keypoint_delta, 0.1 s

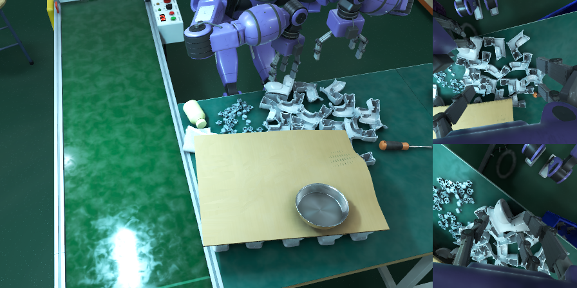R 253 1071 1216, -8 99 -10, 79 13 60, 71. L 419 933 1154, 0 100 0, 97 0 23, 128. Camera 1185, 1 78 63, 100 -1 0

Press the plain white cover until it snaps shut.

R493500502514497478484502508 L500500500
